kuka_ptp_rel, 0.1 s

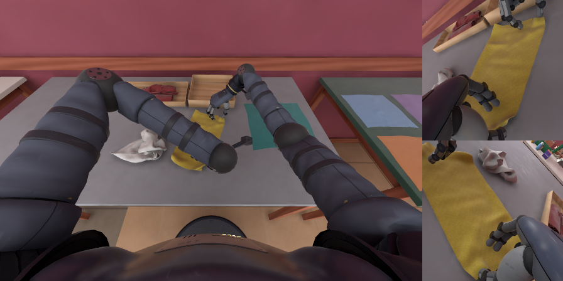R joints 63 4 -35 45 71 -94 -78, 622 -36 30, -1 2 -100, -24 97 2, 35, tips 15 22 124, 24 72 125, 6 72 125, -10 40 66, -21 39 59. L joints 93 6 -111 122 61 -104 150, 386 19 32, 2 2 -100, -85 -53 -3, 32, tips 15 -23 124, 24 -70 126, 6 -71 126, -10 -40 66, -21 -39 59. Torso joints 621. Base. Head 0 54. Camera 123 0 522, 58 0 -81, 0 -100 0

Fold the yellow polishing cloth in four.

R: GRIP(35.6)
L: PTP_REL {A1 -0.02, A2 0.00, A3 -0.04, A4 -0.09, A5 -0.05, A6 0.06, A7 -0.07}
L: GRIP(31.9)
